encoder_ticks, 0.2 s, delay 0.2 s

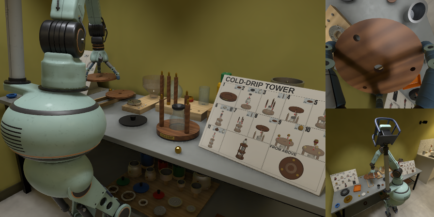R joints -32 26 118 -8 30 -72, 346 233 171, 0 1 -100, -36 93 0, 142, tips 0 -98 135, 83 47 137, -82 46 137. Torso joints 280. Base. Camera -582 -761 473, 79 51 -34, 54 -84 0
1678,2339,3391,1959,2388,1230,142,0,-98,135,83,47,137,-82,46,137,280,0,0,2048

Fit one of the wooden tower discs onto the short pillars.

1780,2276,3478,1976,2359,1163,142,0,-81,143,61,33,147,-62,34,146,280,0,0,2048
